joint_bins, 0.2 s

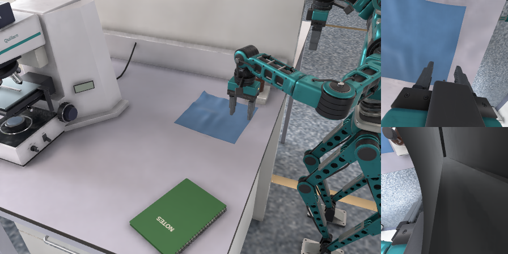R joints 117 5 -80 103 -61 95 -78, 278 55 209, 0 0 -100, 0 -100 0, 94. L joints 88 68 -84 95 89 -95 -68, 453 382 51, 0 1 -100, -99 11 0, 54. Torso joints 172. Camera 241 1327 716, 31 -73 -60, -92 -39 -1

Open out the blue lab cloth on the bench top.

129 128 129 127 129 129 128 255 126 128 118 131 127 141 130 145 126
